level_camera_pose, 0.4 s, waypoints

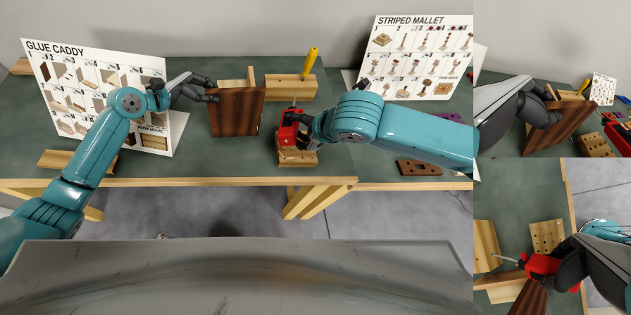R 149 445 336, -48 46 75, 36 88 -31, 36, tips 13 21 124, 20 71 126, 4 72 125. L -57 416 416, 90 45 -2, 0 -4 -100, 11, tips 15 -33 124, 20 -59 125, 4 -60 125. Base. Head 0 62. Camera 1409, 0 88 47, 100 0 0
R537611334452546575536588469036t500500500i500500500m500500500 L486604354590545498500496400011t500500500i500500500m500500500 B500500500 E500500

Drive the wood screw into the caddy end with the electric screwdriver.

R537611334452546575534588468020t504532490i499476492m501486495 L486605354589545498500495400000t505456473i499528486m501515492
